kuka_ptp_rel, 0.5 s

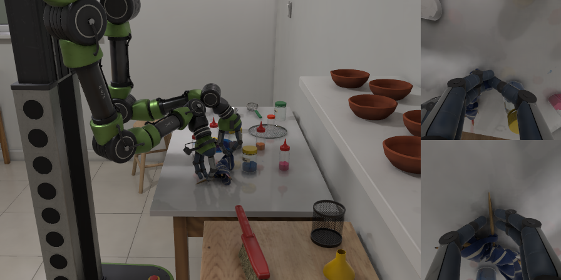R joints -53 7 92 -41 -104 -87, 383 69 22, 0 -1 -100, -67 74 -1, 13, tips 0 -16 146, 12 15 147, -12 15 147. L joints -1 -10 115 -7 -67 -162, 463 212 55, 0 -9 -100, 97 25 -2, 0, tips 0 4 142, 12 -3 144, -12 -6 145. Torso joints 618. Base. Camera 507 -1347 728, -7 93 -37, 100 7 -1

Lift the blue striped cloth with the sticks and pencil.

R: PTP_REL {A1 -0.16, A2 0.08, A3 -0.71, A4 0.11, A5 0.37, A6 0.55}
R: GRIP(13.2)
